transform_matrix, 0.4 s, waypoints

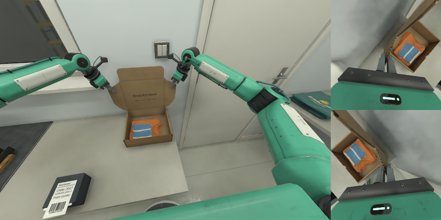R 731 -142 287, 26 35 -90, 86 -51 5, 7. L 729 210 287, 27 -36 -89, -86 -52 -5, 7. Base. Camera 138 -12 647, 72 -11 -69, -15 -99 0
right matrix: 0.441 0.858 0.263 0.731 0.783 -0.511 0.355 -0.142 0.439 0.050 -0.897 0.287; gripper: 0.007
left matrix: 0.444 -0.856 0.266 0.729 -0.776 -0.515 -0.363 0.210 0.447 -0.046 -0.893 0.287; gripper: 0.007
base: 0.000 0.000 0.000

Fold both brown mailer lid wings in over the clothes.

right matrix: 0.604 0.726 0.329 0.725 0.661 -0.686 0.304 -0.133 0.446 0.034 -0.894 0.287; gripper: 0.008
left matrix: 0.606 -0.721 0.337 0.723 -0.656 -0.692 -0.301 0.202 0.450 -0.038 -0.892 0.287
